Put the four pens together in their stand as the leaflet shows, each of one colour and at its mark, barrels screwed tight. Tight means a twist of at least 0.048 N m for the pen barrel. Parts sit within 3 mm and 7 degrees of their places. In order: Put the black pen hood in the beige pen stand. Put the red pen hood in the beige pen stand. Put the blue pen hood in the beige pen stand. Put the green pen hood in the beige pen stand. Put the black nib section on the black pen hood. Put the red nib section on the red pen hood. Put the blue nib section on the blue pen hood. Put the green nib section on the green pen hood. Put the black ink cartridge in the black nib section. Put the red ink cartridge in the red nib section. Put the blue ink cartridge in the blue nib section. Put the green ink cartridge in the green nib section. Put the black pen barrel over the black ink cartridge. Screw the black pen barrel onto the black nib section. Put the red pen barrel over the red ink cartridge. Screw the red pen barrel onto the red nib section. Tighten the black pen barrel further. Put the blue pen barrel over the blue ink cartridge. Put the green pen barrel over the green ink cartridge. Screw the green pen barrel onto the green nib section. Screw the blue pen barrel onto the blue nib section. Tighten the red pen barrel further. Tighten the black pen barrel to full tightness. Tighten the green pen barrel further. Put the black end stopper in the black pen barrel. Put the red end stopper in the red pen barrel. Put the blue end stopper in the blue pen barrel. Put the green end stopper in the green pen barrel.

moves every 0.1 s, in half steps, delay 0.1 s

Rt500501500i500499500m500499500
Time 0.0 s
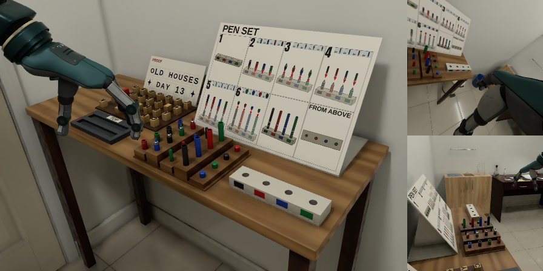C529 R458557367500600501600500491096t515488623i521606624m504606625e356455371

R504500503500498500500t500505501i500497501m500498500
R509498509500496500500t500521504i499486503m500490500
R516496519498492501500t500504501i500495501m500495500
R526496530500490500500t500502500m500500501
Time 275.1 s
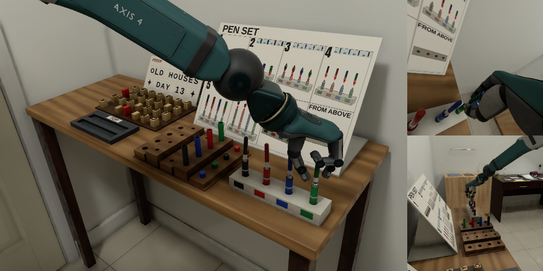C529 R545589375511599500599489500008t515530624i516563625m506544574e434496371

Rt500503500i500497500m500500501
Ri500496500
hold
Rt499503500i500496500
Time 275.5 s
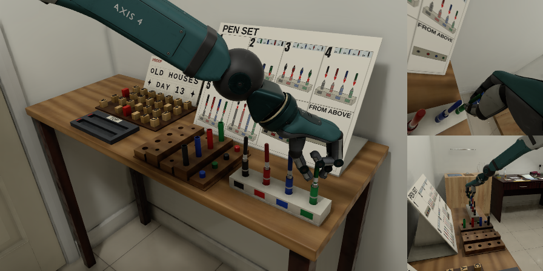C529 R545589375511599500599489500002t516534624i516558625m506544575e434496371

Rt499504500i500496500
Ri501495500
Rt500502499i500497499m500500499
Rt501506498i501493497m500500497
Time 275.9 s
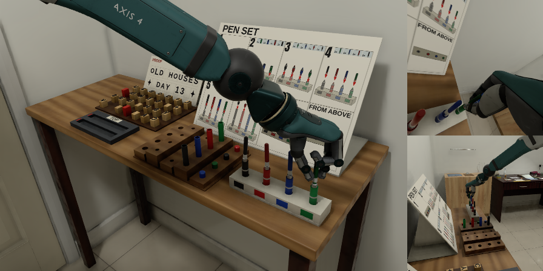C529 R545589375511599500599489500000t515536625i516556626m506544575e434496371

Rt502511496i502490495
Ri502490496m500500497
Rt502511496m500500497
Rt501511497m500500497
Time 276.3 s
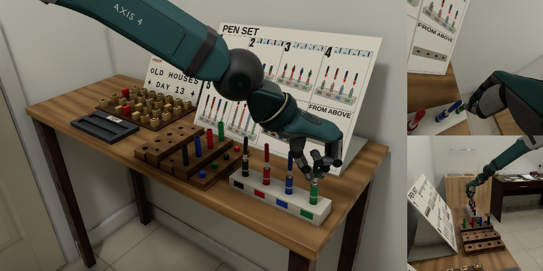C529 R545589375511599500599489500000t515537624i517555625m506544571e434496371

Ri502489496m500500497
Rt501510497m500500497
hold
Ri501489496m500500497
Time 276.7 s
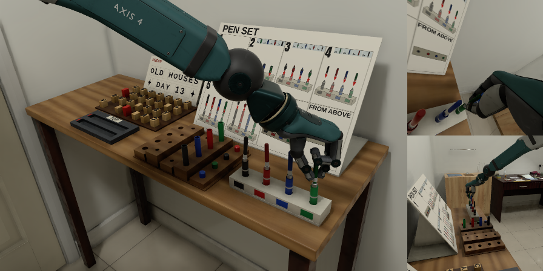C529 R545589375511599500599489500000t515537624i517555625m506544567e434496371

hold
Rm500500497
hold
hold
Rt502511496m500501499
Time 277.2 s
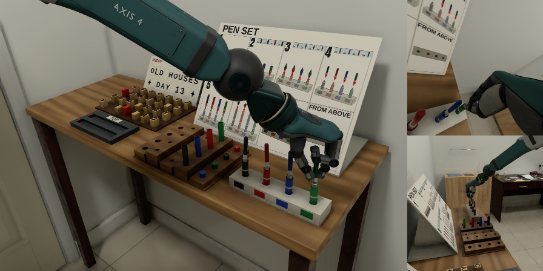C529 R545589375511599500599489500000t515537624i516555625m506544564e434496371

hold
R500502500t502512496i502488496
hold
R499504498
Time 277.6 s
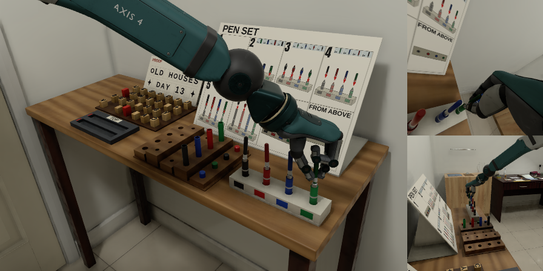C529 R545589375511599500599489500000t516537624i517555625m506545563e434496371

hold
R500506500
hold
R500506500
R500508500
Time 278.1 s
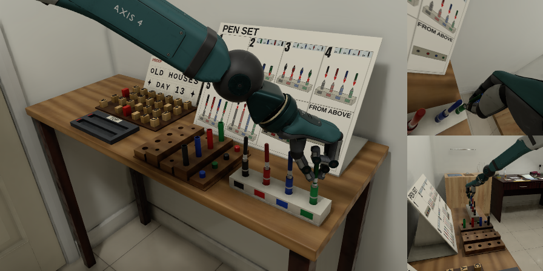C529 R545589375511599500599489500000t516537624i517555625m506545563e435496371

hold
R500510500
hold
R499510498
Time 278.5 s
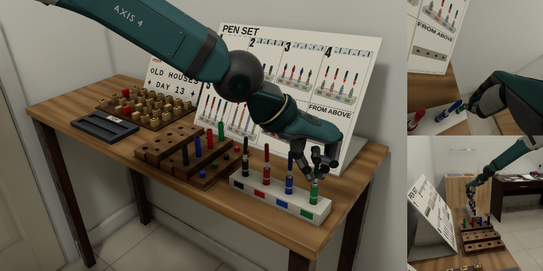C529 R546589375511599500599489500000t516537624i517555625m506545563e435496371

R499512498
hold
R502502499500500500500
hold
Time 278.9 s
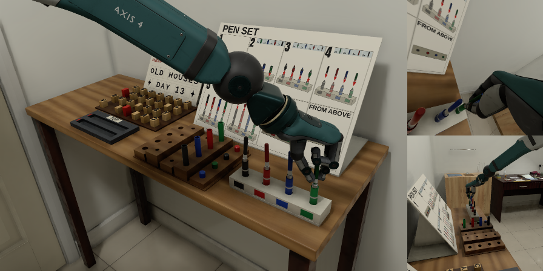C529 R546590375511599500599489500000t516537624i517555625m506545563e435496371

R500500500
hold
hold
hold
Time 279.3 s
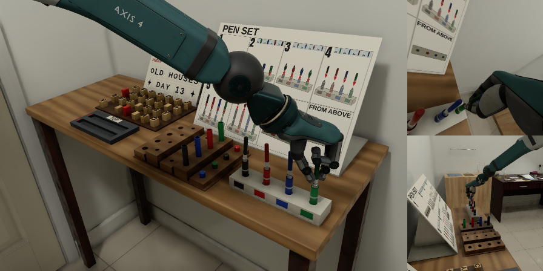C529 R546589375511599500599489500000t516537624i517555626m506545563e435496371

hold
R500502500
hold
R500504500
hold
R500506500
hold
R500506500
R500508500
hold
R500508500
R500510500
hold
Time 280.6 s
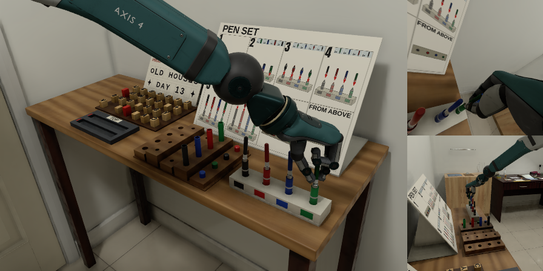C529 R546590375512599500599488500000t516537624i517555626m506545563e435497371

R500510500
R500510500
hold
R500510500
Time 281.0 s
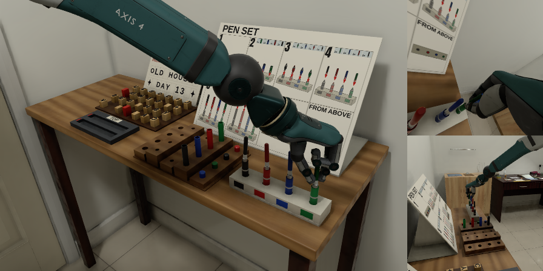C529 R546590375512599500599488500000t516537624i517555626m506545563e435497371

hold
hold
Rt503511496
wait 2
R500508500
R498506501
R497504499
R497502499t502508498i501491497
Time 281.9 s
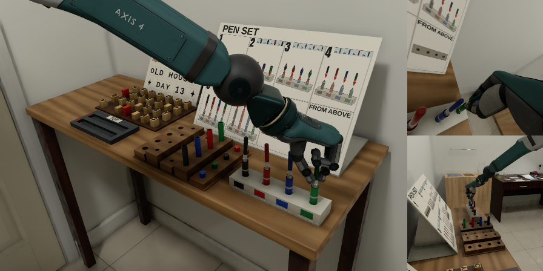C529 R546590375512599500599488500000t516537624i517555626m506545563e435497371

R500502500t500503499i500497499
Rt500499500i500501500
Rt500497500i500503500
Rt500495500i500505500
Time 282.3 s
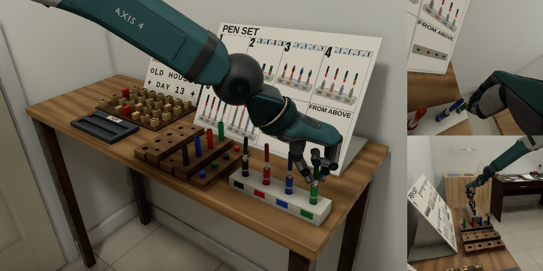C529 R546590375511599500599489500000t516535624i516556626m506545563e435497371

Rt500490500i499511499m500498503
Rt500493500i499509500m500498505
Rt499497500m500499508
hold
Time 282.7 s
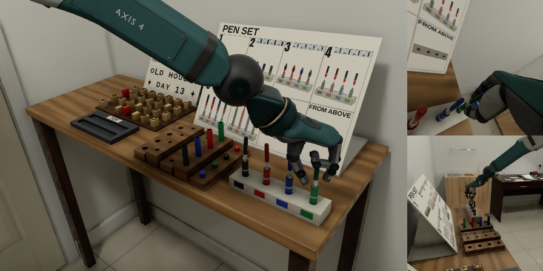C529 R546591375511599500599489500012t516527624i516566625m506543567e435497371

Rm500500504
Rm500500502
Rm500500502
hold
Rm500501502
hold
R500498500
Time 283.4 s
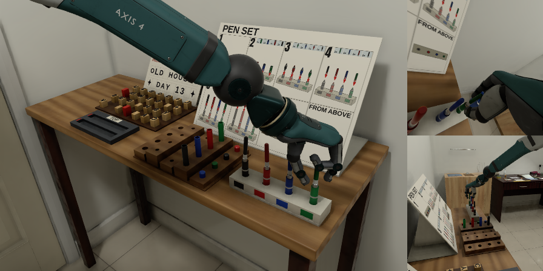C529 R546591375511599500599489500012t515528624i516567626m507543573e435497371

R500492500
R500484500
R500482500
R500482500
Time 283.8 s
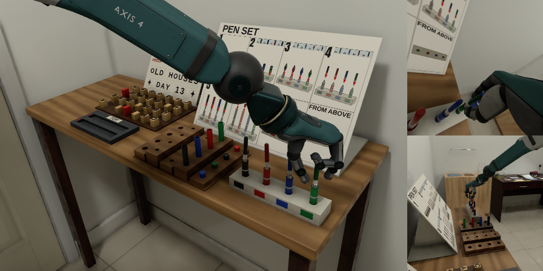C529 R546588375511599500599489500013t515528624i516567626m507544574e434495371

R500482500
R500480500
R500478500
R500472500
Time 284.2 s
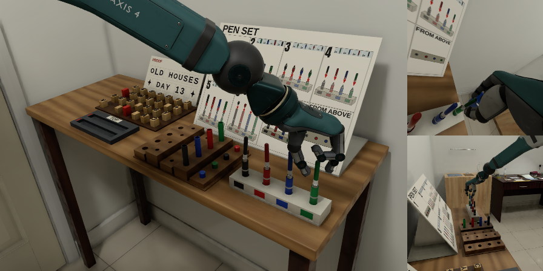C529 R546585375511599500599489500013t515528624i516567626m507544574e433494371

R498462501
R493454504t500497501i499502500
R474462515500498500500
R451474528499496503500t500497500
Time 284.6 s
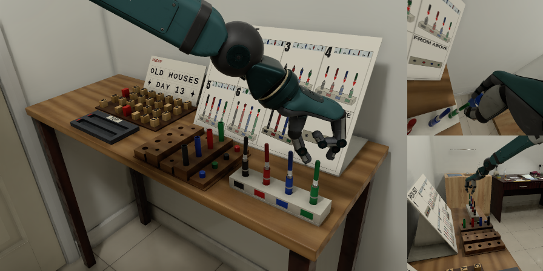C529 R545578375512599500599488500014t515527624i515567626m507544574e431490371

R433486541499492503500i500501500
R423494548499492503500
R417498554500490504500
R415500555501490506500
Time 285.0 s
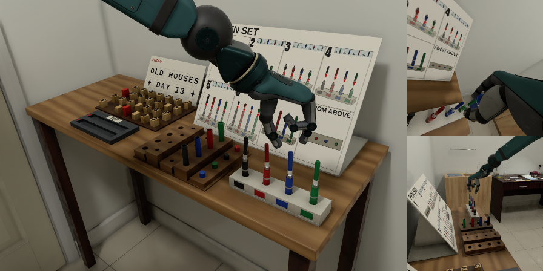C529 R530574384510599500599490506017t515524624i515569626m507544574e420478375

R414500557499490507500
R413500558499488507500
R413500558499488507500
R413502558499488507500
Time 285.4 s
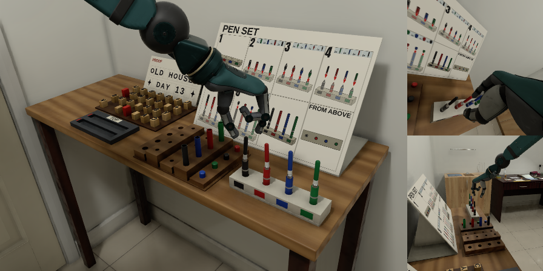C529 R515574393507600501599493513017t515524624i515569626m507544574e412472377

R412502556499488507500
R414502555499486507500
R423508551498486505500
R435520545500488504500
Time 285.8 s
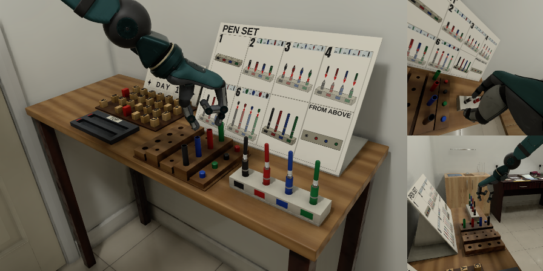C529 R496574404503600500598497522017t515524624i515569626m507544574e402466380

R456536533500492504500
R473546522500496504500
R486544513
R495534507
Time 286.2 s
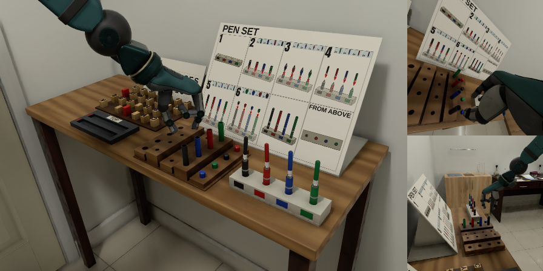C529 R486582411500600500596500528017t515524624i515569626m507544574e401466382

R497524504
R498516501
R498512501
R500510500
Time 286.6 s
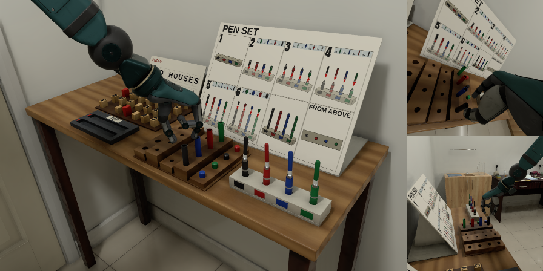C529 R485586411500600500596500528017t515524624i515569626m507544574e403467383

hold
R500502500
R500500500
hold
hold
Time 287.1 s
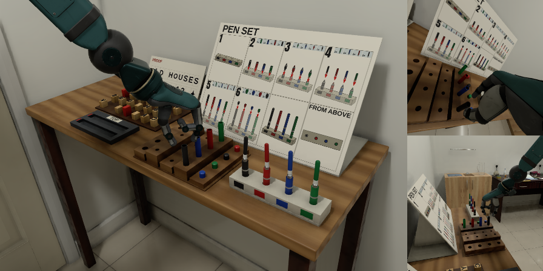C529 R485588411500600500596500528017t515524624i515569626m507544574e404468383

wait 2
R500504500t500502500i500497499
R500510500t501506499i501493498m500500498
R500514500t500502500i500498500m499500500
R500516500t501505499i501495499m500500499
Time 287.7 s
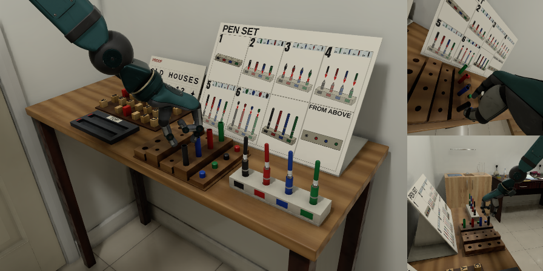C529 R485589411500600500596500528014t515526624i515566625m507544574e405468384

R500516500t500498501i500503501m500500501
R500516500t500503500i500498500m500499500
R500516500t500498501i499503501m500500501
R500518500t500499500
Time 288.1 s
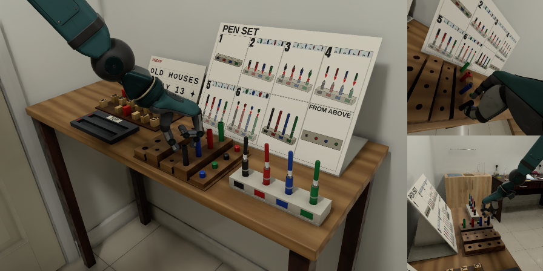C529 R485592411500600500596500528012t515528624i516565625m506544574e407470384

R500516500
R500512500
R499506498
hold
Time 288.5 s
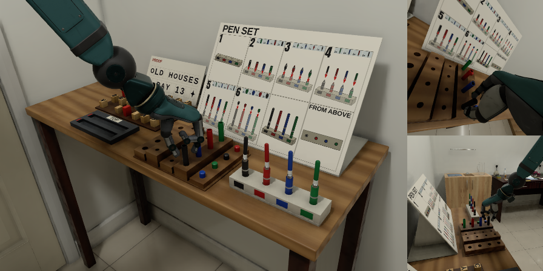C529 R485595411500600500596500528013t515527624i515567625m506544574e409471385

hold
Rt500505500i500495500
hold
Ri500494500
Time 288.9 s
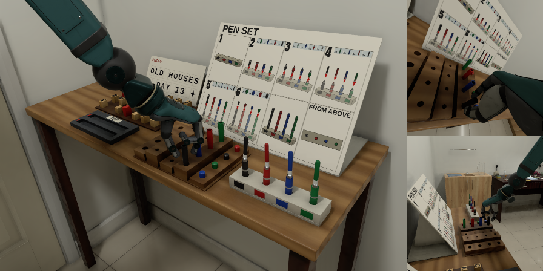C529 R485596411500600500596500528010t515529624i515564626m506544574e409471385

Rt500504500i501494500
Ri501494500
Rt500504500i501494500
Rt500501500i500497499
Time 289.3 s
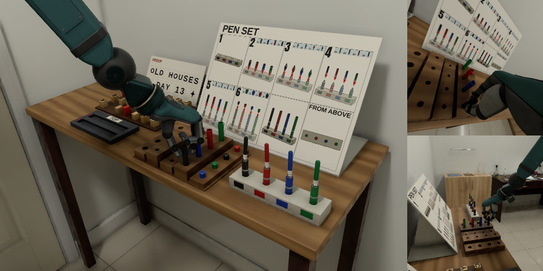C529 R485596411500600500596500528003t515533624i516558626m506544574e409471385

Rt500507498i501493497m500500498
Rt501512496i502489495m500500497
Rt501513495i502488495m500500497
Rt501513496i502487496m500500497
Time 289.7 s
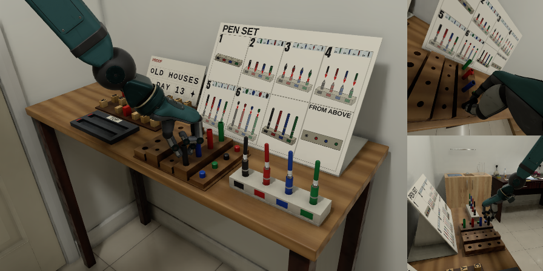C529 R485596411500600500596500528001t516534624i516557625m506544572e409471385

Rm500500497
R500494500m500500497
R500486500m500500497
R498482501
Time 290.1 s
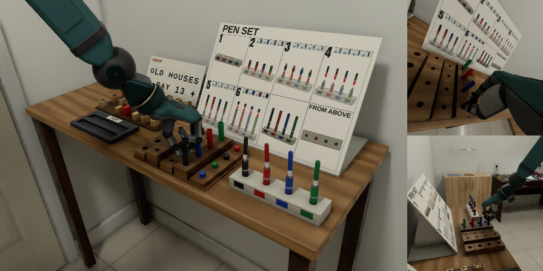C529 R485594411500600500596500528001t516534624i516556626m507544568e409471385

R500482500m500500497
R500482500
R502476499m500500497
R500468500
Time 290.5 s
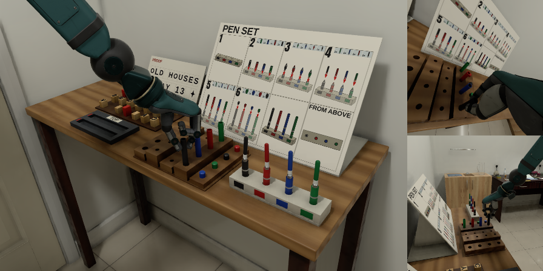C529 R485591411500600500596500528001t516534624i516556626m507544565e407469384

R501458502
R501446502m500501498
R504434498
R513422494
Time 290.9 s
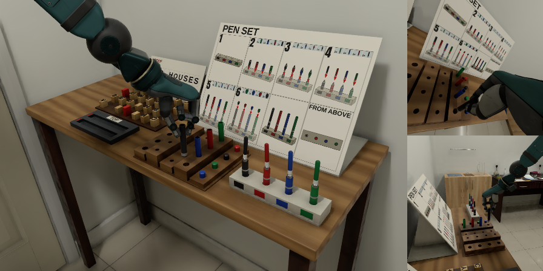C529 R485581411500600500596500528002t516534624i516556626m507545563e401466383

R523416489500504500500
R548428479501506502500
R570448470498510501500
R585474465498510501500
